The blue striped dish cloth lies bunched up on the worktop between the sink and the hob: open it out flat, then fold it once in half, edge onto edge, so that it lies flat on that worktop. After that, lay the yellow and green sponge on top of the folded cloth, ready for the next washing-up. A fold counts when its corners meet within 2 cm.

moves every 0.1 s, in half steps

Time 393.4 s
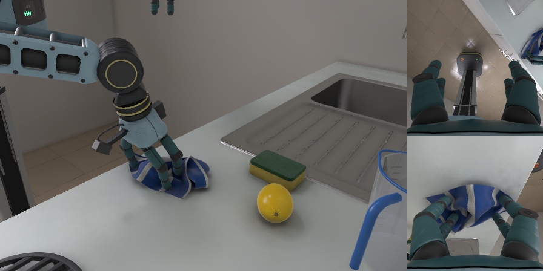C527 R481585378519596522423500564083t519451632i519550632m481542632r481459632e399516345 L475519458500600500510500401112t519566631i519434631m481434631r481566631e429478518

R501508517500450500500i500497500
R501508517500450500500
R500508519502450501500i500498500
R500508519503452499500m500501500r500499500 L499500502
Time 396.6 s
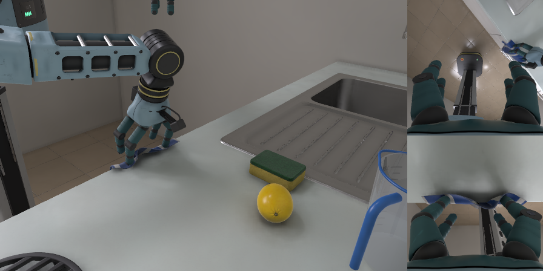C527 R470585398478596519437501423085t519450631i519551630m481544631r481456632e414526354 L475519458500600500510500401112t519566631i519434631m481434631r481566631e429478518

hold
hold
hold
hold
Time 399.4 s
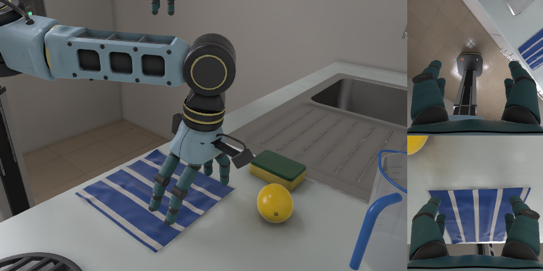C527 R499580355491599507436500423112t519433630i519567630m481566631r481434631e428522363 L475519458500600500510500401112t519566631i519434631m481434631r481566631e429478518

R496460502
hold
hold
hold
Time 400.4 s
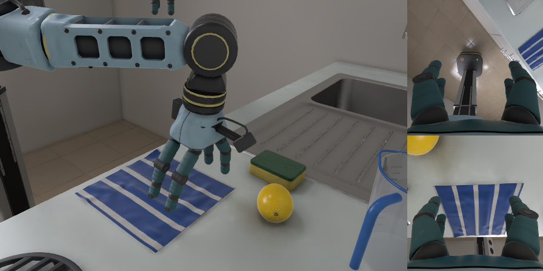C527 R499575355491599508436500423112t519434631i519566631m481566631r481434631e428520363 L475519458500600500510500401112t519566631i519434631m481434631r481566631e429478518

hold
hold
R497500501500512500500t500506500i500493500m500494500r500506500
R497502501498526499500t500513500i500487500m500488500r500512500
R498502499498536499500t500513500m500488500r500512500
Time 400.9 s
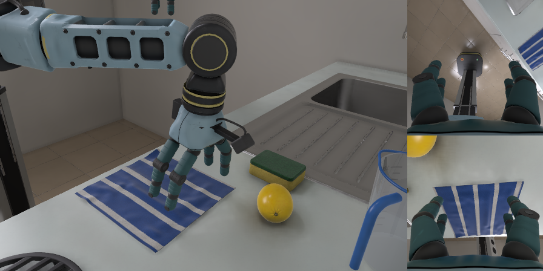C527 R499575355491599508432500427105t519440631i519561631m481561631r481439631e427520362 L475519458500600500510500401112t519566631i519434631m481434631r481566631e429478518

R498502499497540498500t500512500i500488500m500489500r500511500
R498502499498542496500t500512500i500488500m500489500r500511500
R498502499498542496500t500513500i500488500m500489500r500511500
R497502498497542498500t500512500i500488500m500489500r500511500
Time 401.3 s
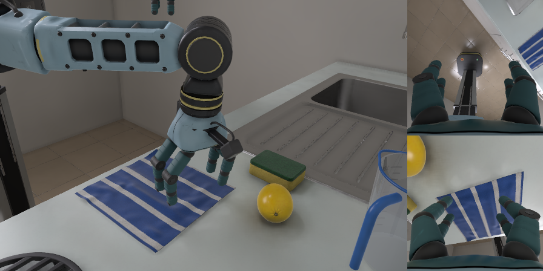C527 R499576354495600508416500445075t519456631i519547631m481548631r481452631e426521361 L475519458500600500510500401112t519566631i519434631m481434631r481566631e429478518

R496502500497540498500t500512500i500488500m500489500r500511500
R497502501497540498500t500512500i500488500m500489500r500511500
R498502499497540498500t500505500i500488500m500489500r500511500
R498504499498540499500t500505500i500495500m500489500r500510500
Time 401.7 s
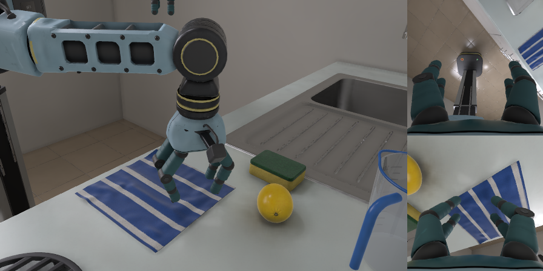C527 R499577354498600507406500467048t519469631i519533631m481536632r481465631e424521360 L475519458500600500510500401112t519566631i519434631m481434631r481566631e429478518

R498504499497540501500t500503500i500495500m500495500r500505500
R497502501497540501500t500501500i500499500m500499500r500501500
R497502501496540500500t500506499i500490498m500492498r500508498
R498502499497542498500t500501500i500499500m500498500r500502500
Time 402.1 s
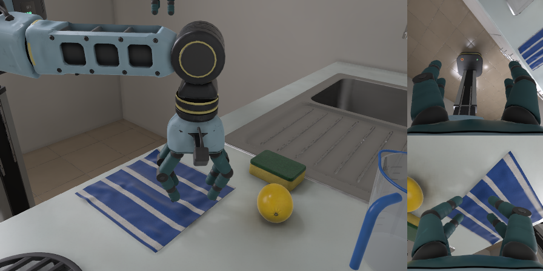C527 R500578353499600506400500490041t519471631i519529631m481530631r481470631e423522359 L475519458500600500510500401112t519566631i519434631m481434631r481566631e429478518

R498502499497542498500t500505499i500493498m500492498r500508498
R498502499497540501500t500498500i500502500m500501500r500499500
R498502499497540501500
R498504499497540501500i500503501r500497501
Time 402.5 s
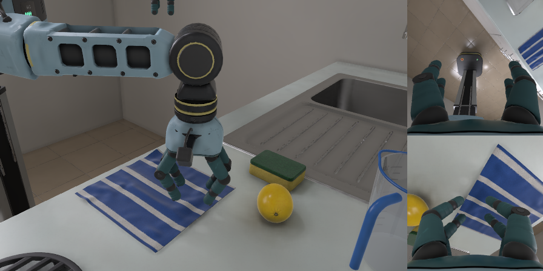C527 R500578353500600504401500515037t519473630i519526630m481526631r481474630e423522359 L475519458500600500510500401112t519566631i519434631m481434631r481566631e429478518

R498504499497540501500
R497502498497540501500
R497502501497540501500
R497504501496540502500
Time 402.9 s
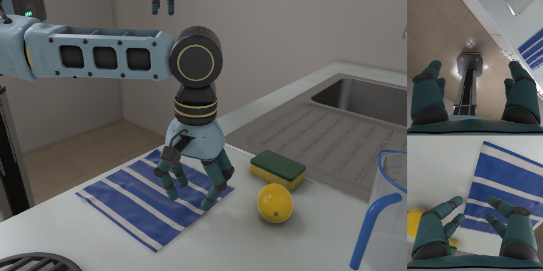C527 R500579352501600502408500538040t519472631i519528631m481528631r481472631e423523359 L475519458500600500510500401112t519566631i519434631m481434631r481566631e429478518

R497506501496540502500
R498510499496536502500
R498514499497532501500
R497520501497522501500
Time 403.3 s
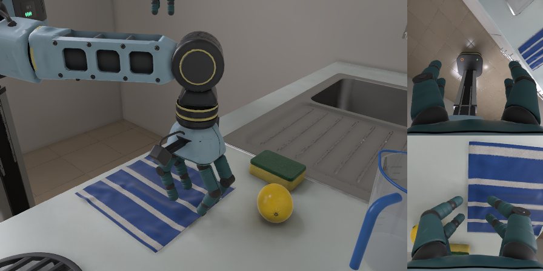C527 R500581351500600500418500557040t519472631i519528631m481528631r481472631e423523359 L475519458500600500510500401112t519566631i519434631m481434631r481566631e429478518

R496524502
R496526502
R496524502
R497516501
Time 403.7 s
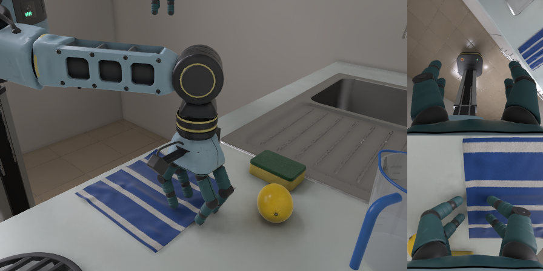C527 R500586351500600500421500562040t519472631i519528631m481528631r481472631e424525360 L475519458500600500510500401112t519566631i519434631m481434631r481566631e429478518

hold
R498502503
hold
hold
Rt500504500i500495500m500496500r500505500
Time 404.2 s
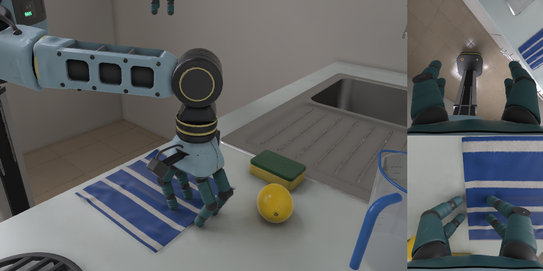C527 R500587351500600500421500562040t519472631i519528631m481528631r481472631e424525360 L475519458500600500510500401112t519566631i519434631m481434631r481566631e429478518

hold
Rt500504500r500505500
Rt500504500i500495500m500496500r500505500
Rt500504500i500495500m500496500r500505500
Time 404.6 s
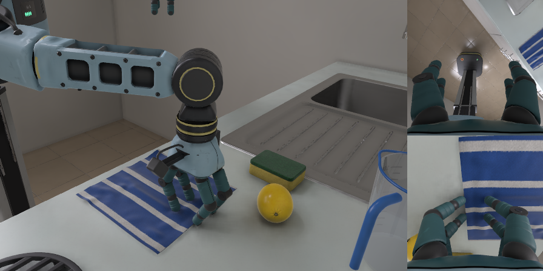C527 R500587351500600500421500562031t519476631i519524631m481524631r481476631e424525360 L475519458500600500510500401112t519566631i519434631m481434631r481566631e429478518

Rt500504500m500496500r500505500
Rt500504500i500496500m500496500r500505500
R497502501500500500500t500504501i500496501m500496501r500505500
Rt500504501i500496501r500505500
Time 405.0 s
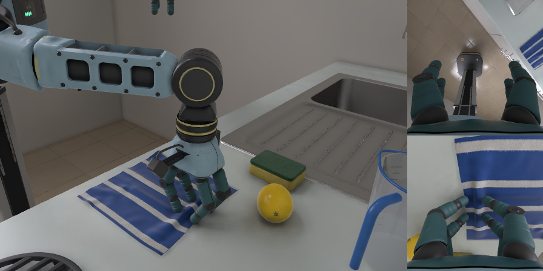C527 R500586351500600500421500562021t519482631i519519631m481519631r481481631e424525360 L475519458500600500510500401112t519566631i519434631m481434631r481566631e429478518

Rt500504500i500496500m500496500r500505500
Rt500505500i500495500m500495500r500505500
Rt500506500i500495500m500495500r500505500
Ri500495500m500495500r500505500
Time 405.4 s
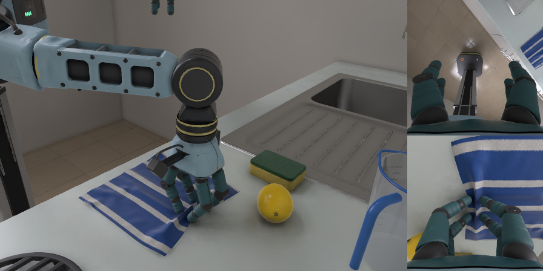C527 R500586351500600500421500562010t519488631i519514631m481514631r481486631e424525361 L475519458500600500510500401112t519566631i519434631m481434631r481566631e429478518

Rt500505500i500495500m500496500r500505500
Rt500505500i500495500m500496500r500505500
Rt500505500i500496500m500496500r500505500
Rt500505500i500496500m500496500r500505500
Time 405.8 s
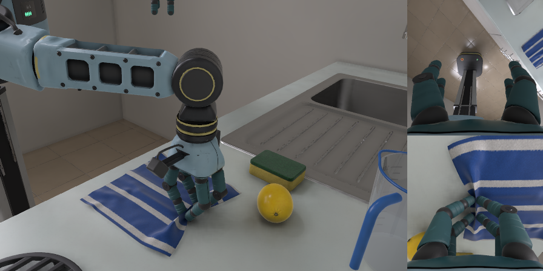C527 R500586351500600500421500562001t519493632i519509631m481510631r481491631e424525361 L475519458500600500510500401112t519566631i519434631m481434631r481566631e429478518

Rt500506500i500495500m500496500r500505500
Rt500506499m500496500r500505500
Rt500502499i500499499m500495500r500506499
Ri500499499m500494500r500507499
Rm500495499r500503499
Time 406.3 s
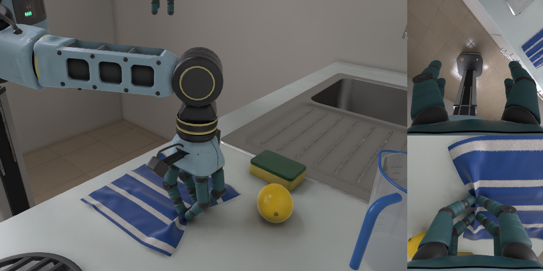C527 R500586351500600500421500562000t519494632i519510632m481509632r481493633e424525360 L475519458500600500510500401112t519566631i519434631m481434631r481566631e429478518

Rt500515493i500480490m500481490r500520489
R498506503500500500500t500525485i500465477m500466476r500536474
Rt500532477i500456463m500457462r500545460
hold
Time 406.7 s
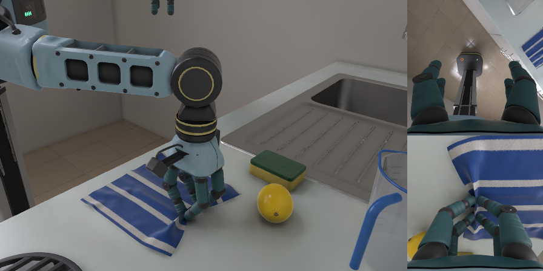C527 R500586351500600500422500562000t519494632i519509631m481507632r481493632e424525360 L475519458500600500510500401112t519566631i519434631m481434631r481566631e429478518

hold
Rm500458463
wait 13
R494480506
R488454511
R472424522498500496500
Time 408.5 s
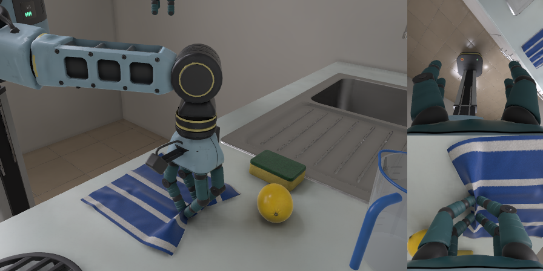C527 R500584352500600500421500562000t519494632i519509631m481507632r481493632e423524359 L475519458500600500510500401112t519566631i519434631m481434631r481566631e429478518

R453410536494500491500
R429424552486500484500
R416450565481500478500
R411492569479500474500i500457464
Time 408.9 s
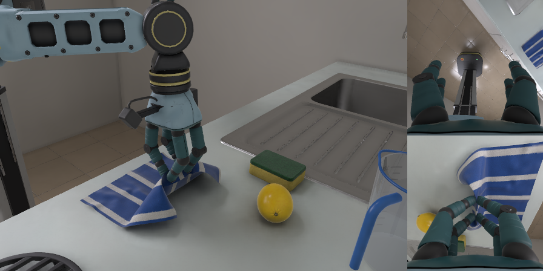C527 R491571359509599492422512562000t519494632i519509631m481507632r481493632e410518350 L475519458500600500510500401112t519566631i519434631m481434631r481566631e429478518

R413526568480500473500
R426550559484498478500
R441560548488498482500
R458560535493498488500
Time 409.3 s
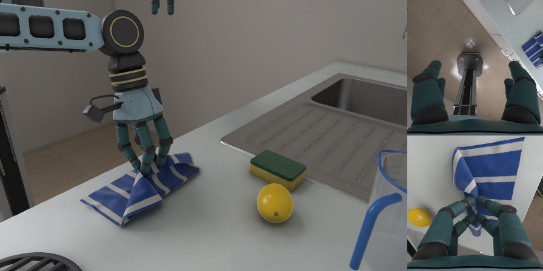C527 R478578368523595481425530559000t519494632i519509631m481507632r481493632e398514345 L475519458500600500510500401112t519566631i519434631m481434631r481566631e429478518

R470552524495500492500
R481532514
hold
hold
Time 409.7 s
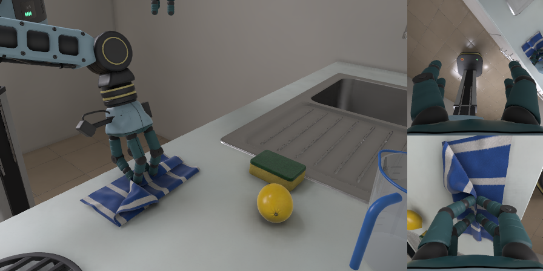C527 R475584371527594479426534558000t519494632i519509631m481507632r481493632e397514344 L475519458500600500510500401112t519566631i519434631m481434631r481566631e429478518

hold
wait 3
R499498502
R502500501
hold
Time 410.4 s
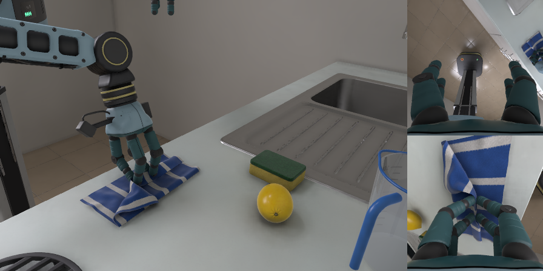C527 R475585371526594479426534558000t519494632i519509631m481507632r481493632e397514344 L475519458500600500510500401112t519566631i519434631m481434631r481566631e429478518

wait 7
Rt500530478i500459467m500460466r500542464
Rt500517489i500473483m500474482r500527481
Rt500496497i500498496m500499496r500501495
Rt500486499i500512500m500513499r500486499
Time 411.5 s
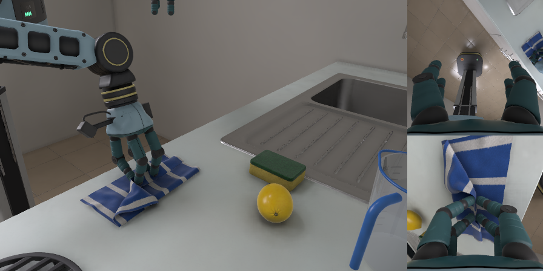C527 R475585371526594479426534558000t519492630i519508630m481508630r481492631e397514344 L475519458500600500510500401112t519566631i519434631m481434631r481566631e429478518

Rt500484500i500514500m500515500r500484499
Ri500515502m500515501r500485501
Rt500495501i500507501m500507501r500493501
Ri500502500m500501500r500499500
